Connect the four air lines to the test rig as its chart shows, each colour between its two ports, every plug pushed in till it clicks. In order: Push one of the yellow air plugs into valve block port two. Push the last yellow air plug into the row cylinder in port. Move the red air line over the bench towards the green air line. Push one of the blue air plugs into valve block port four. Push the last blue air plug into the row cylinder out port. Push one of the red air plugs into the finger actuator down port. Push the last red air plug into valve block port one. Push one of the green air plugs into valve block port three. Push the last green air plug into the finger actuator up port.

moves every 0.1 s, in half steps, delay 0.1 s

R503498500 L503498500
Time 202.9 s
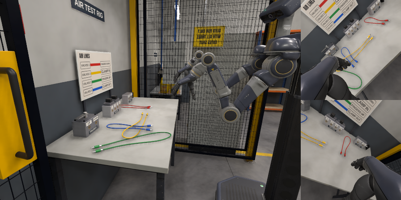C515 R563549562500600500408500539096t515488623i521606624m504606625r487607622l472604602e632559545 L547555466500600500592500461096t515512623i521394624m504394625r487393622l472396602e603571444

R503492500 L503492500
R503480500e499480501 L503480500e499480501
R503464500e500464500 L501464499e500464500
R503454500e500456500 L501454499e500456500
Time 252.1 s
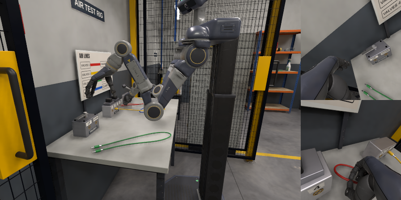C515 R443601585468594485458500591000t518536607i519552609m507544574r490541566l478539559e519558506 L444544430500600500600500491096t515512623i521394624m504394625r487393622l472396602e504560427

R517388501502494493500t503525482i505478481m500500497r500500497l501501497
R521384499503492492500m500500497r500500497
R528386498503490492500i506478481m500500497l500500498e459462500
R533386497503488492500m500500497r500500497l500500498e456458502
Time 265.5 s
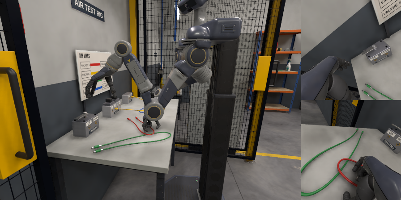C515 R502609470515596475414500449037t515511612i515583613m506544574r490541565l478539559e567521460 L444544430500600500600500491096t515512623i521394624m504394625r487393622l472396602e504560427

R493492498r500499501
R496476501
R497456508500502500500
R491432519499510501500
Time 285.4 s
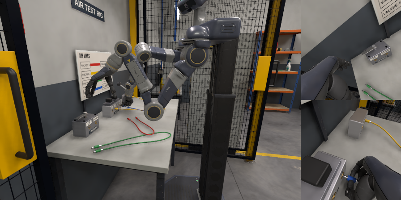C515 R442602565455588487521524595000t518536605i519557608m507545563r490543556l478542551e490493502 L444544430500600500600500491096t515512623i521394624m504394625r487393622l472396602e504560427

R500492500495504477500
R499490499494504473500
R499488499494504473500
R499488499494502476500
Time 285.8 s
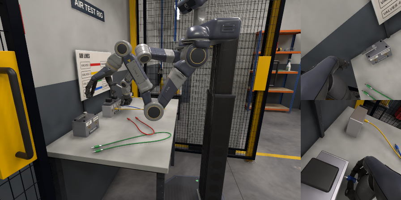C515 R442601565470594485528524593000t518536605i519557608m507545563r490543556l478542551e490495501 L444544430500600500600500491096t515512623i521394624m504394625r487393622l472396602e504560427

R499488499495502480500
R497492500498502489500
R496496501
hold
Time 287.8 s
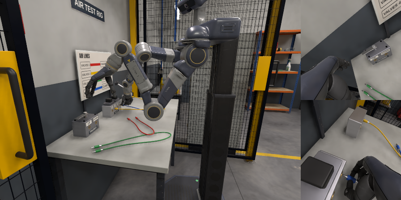C515 R443600564462591486524525594000t519536605i519557608m507545563r490543556l478542551e490493501 L444544430500600500600500491096t515512623i521394624m504394625r487393622l472396602e504560427

R503502500503498519500
R503502500
R503500500500500503500
hold
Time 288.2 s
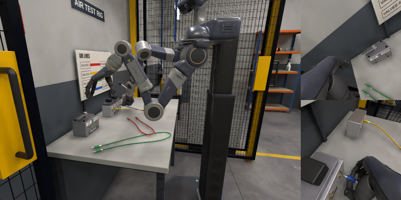C515 R443601564452587487520525595000t520536605i519557608m507545563r490543556l478542551e490491503 L444544430500600500600500491096t515512623i521394624m504394625r487393622l472396602e504560427

hold
hold
Rt502520489i505478482
hold
hold
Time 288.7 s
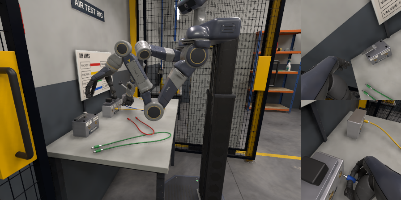C515 R444600564452587487520525595000t520536605i519556607m507545563r490543556l478542551e489490503 L444544430500600500600500491096t515512623i521394624m504394625r487393622l472396602e504560427

hold
hold
hold
hold
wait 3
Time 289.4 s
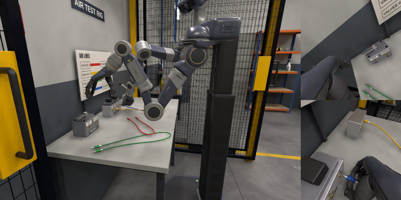C515 R443601564452587487520525595000t519536605i519556607m507545563r490543556l478542551e489490503 L444544430500600500600500491096t515512623i521394624m504394625r487393622l472396602e504560427

hold
R501496499
R502496496
R499496499
R496498501
R494498503500500497500
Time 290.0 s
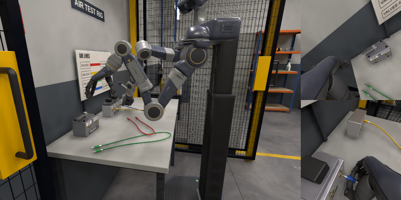C515 R443600564452587487520525595000t519535605i519556607m507545563r490543556l478542551e490490502 L444544430500600500600500491096t515512623i521394624m504394625r487393622l472396602e504560427

R494498503499498493500
R497496503495498483500
R497492503493496474500
R496492504493496471500e495508510
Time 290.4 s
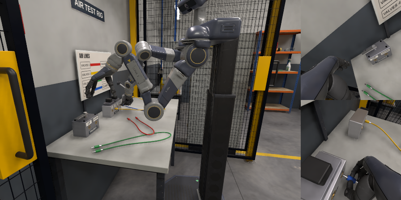C515 R443600564458590485521525595000t519535605i519556607m507545563r490543556l478542551e490491502 L444544430500600500600500491096t515512623i521394624m504394625r487393622l472396602e504560427

R497492506494496473500e494514511
R496494504496496484500e495514507
R493498501497498494500
R494498500
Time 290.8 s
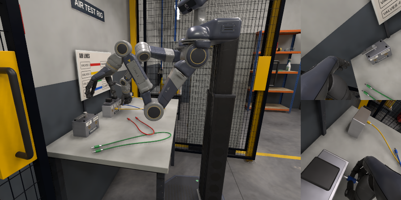C515 R443599564475595481523525594000t518535605i519556607m507545563r490543556l478542551e489493503 L444544430500600500600500491096t515512623i521394624m504394625r487393622l472396602e504560427

hold
Rt504522488i505479484
hold
hold
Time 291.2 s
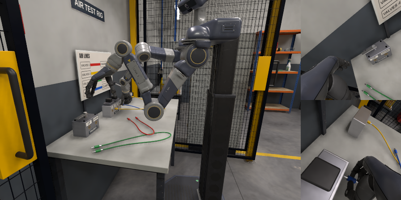C515 R443599564476595480523526594000t517535605i519556607m507545563r490543556l478542551e489493504 L444544430500600500600500491096t515512623i521394624m504394625r487393622l472396602e504560427

R504500499501500507500
R513502496504502513500
R516506496505504520500
R513508499507504526500
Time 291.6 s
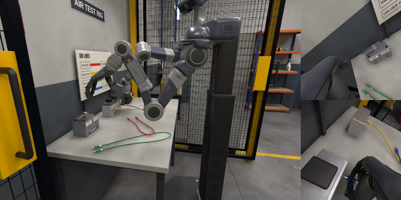C515 R444599564471594481522525594000t518535606i519556607m507545563r490543556l478542551e489492502 L444544430500600500600500491096t515512623i521394624m504394625r487393622l472396602e504560427

R510508499507504526500
R506506500506504521500
hold
hold
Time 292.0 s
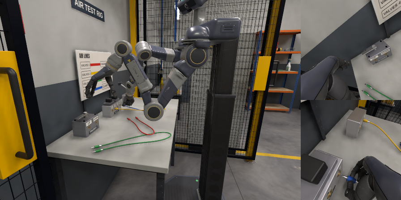C515 R445601564454588487520525595000t518535606i519556607m507545563r490543556l478542551e490492501 L444544430500600500600500491096t515512623i521394624m504394625r487393622l472396602e504560427

hold
hold
hold
R498500504500500503500t504522486i505479485
R495502507
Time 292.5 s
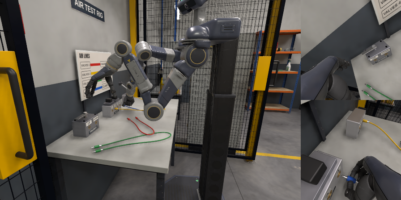C515 R444601564453587488520524595000t518535606i519556607m507545563r490543556l478542551e490492501 L444544430500600500600500491096t515512623i521394624m504394625r487393622l472396602e504560427

R493502507500500500500
R493500504
R494498500499500496500
R494496500498502491500
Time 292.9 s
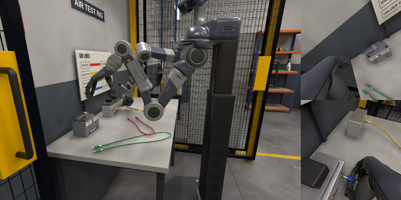C515 R443602565453587487520525595000t518535606i519556607m507545563r490543556l478542551e490493502 L444544430500600500600500491096t515512623i521394624m504394625r487393622l472396602e504560427

R497494500495502483500
R497490500494502476500e505520487
R497488500496504472500e502524493
R496490498494504470500
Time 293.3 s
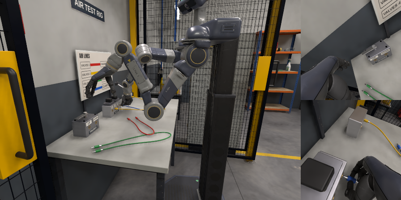C515 R443601565466593485526525593000t518535606i519556607m507545563r490543556l478542551e490496500 L444544430500600500600500491096t515512623i521394624m504394625r487393622l472396602e504560427

R494490500494504473500
R494490500495504477500
R493494501
R493496501499500496500
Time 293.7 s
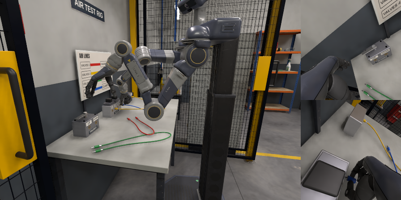C515 R443599564484597482534522591000t517536606i519556607m507545563r490543556l478542551e489499502 L444544430500600500600500491096t515512623i521394624m504394625r487393622l472396602e504560427

R493496501
hold
hold
hold
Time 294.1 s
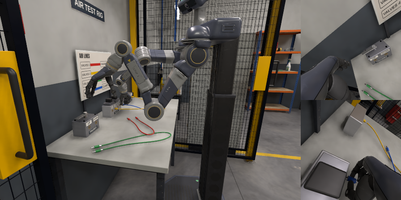C515 R443599565485597482534522591000t517536606i519556607m507545563r490543556l478542551e489499503 L444544430500600500600500491096t515512623i521394624m504394625r487393622l472396602e504560427

hold
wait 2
R501500499501498507500
R511502498504496513500
R514504498505496520500
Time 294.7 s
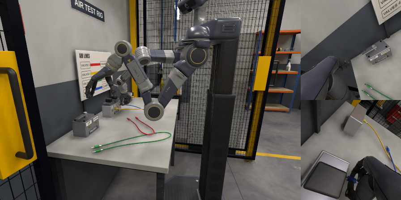C515 R443599565483597482533522592000t517536606i519556607m507545563r490543556l478542551e489499503 L444544430500600500600500491096t515512623i521394624m504394625r487393622l472396602e504560427

R514504498506496527500
R510504499507494531500
R506506500506496530500
R501504501505498526500
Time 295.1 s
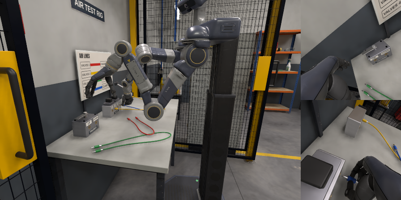C515 R445601564465593486525524594000t518535606i519556607m507545563r490543556l478542551e491495499 L444544430500600500600500491096t515512623i521394624m504394625r487393622l472396602e504560427

R501502501505498520500
hold
R503498500500500503500
hold
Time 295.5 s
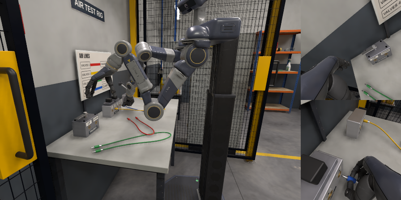C515 R444601564453587488520524595000t518535606i519556607m507545563r490543556l478542551e490493501 L444544430500600500600500491096t515512623i521394624m504394625r487393622l472396602e504560427

hold
hold
Rt504523485i505479485
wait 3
R499504501
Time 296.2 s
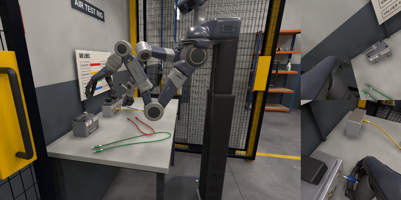C515 R444601564452587488520525595000t518536606i519556607m507545563r490543556l478542551e490492501 L444544430500600500600500491096t515512623i521394624m504394625r487393622l472396602e504560427

R494506503
R491504502
R494502503
R494498503499500496500
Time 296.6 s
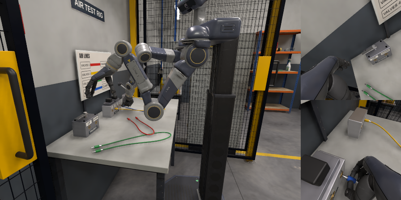C515 R442602564453587487520525595000t518536606i519556607m507545563r490543556l478542551e490494501 L444544430500600500600500491096t515512623i521394624m504394625r487393622l472396602e504560427

R497496503498500491500
R499492501497500481500
R500490500493502471500
R500488500491504467500
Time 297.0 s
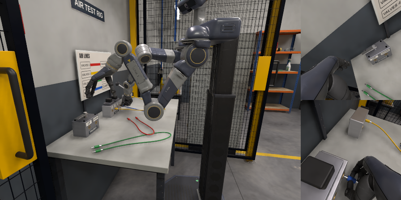C515 R442602565462591485523525594000t518536606i519556607m507545563r490543556l478542551e490496500 L444544430500600500600500491096t515512623i521394624m504394625r487393622l472396602e504560427

R500488500493504466500
R499490501494502470500
R499490501495502474500
R500494503496502484500
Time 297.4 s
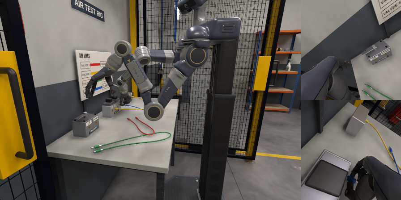C515 R442600565484597481531523592000t518536606i519556607m507545563r490543556l478542551e489499503 L444544430500600500600500491096t515512623i521394624m504394625r487393622l472396602e504560427

hold
R499498501
hold
hold
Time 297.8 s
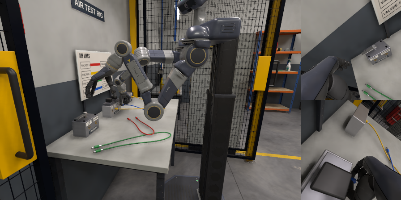C515 R443600565489597480533522592000t518536606i519556607m507545563r490543556l478542551e488500505 L444544430500600500600500491096t515512623i521394624m504394625r487393622l472396602e504560427

hold
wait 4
R499498501
R496498501
R493498501
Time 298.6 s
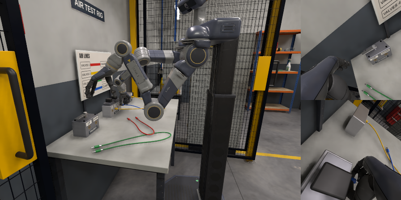C515 R442600565489597480533522592000t517536606i519556607m507545563r490543556l478542551e488500505 L444544430500600500600500491096t515512623i521394624m504394625r487393622l472396602e504560427

R491496502
R491496502
hold
hold
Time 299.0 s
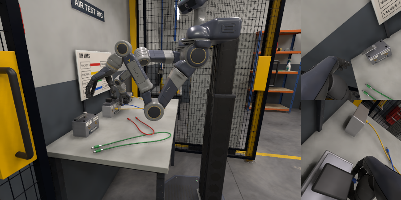C515 R442600565489597480533522592000t517536606i519556607m507545563r490543556l478542551e488500506 L444544430500600500600500491096t515512623i521394624m504394625r487393622l472396602e504560427

hold
hold
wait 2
R501500499502498509500
R511502498504496516500
